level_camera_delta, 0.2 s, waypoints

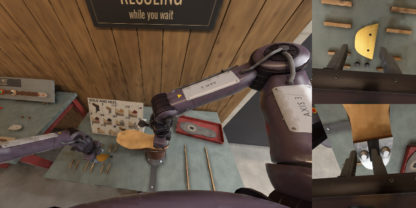R 22 528 215, 0 100 0, 19 0 98, 27. L -380 749 216, 0 100 0, 9 0 100, 62. Base. Camera 800, 0 74 68, 100 0 0

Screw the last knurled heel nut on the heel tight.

R500500500500447500500 L500500500 B500500500
